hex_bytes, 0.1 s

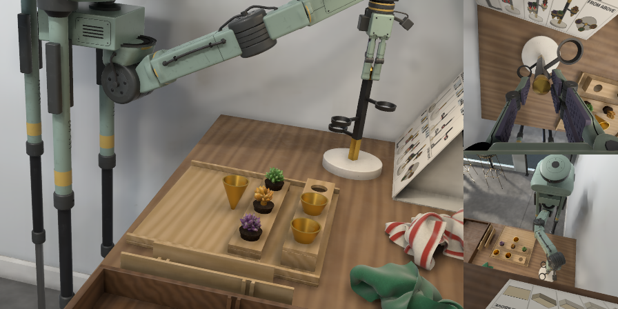R 385 346 1452, 0 100 0, 0 0 -100, 35. Base. Camera 619, 3 39 92, 100 -9 0

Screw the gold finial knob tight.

8008008008007FF7F5D7A800800800
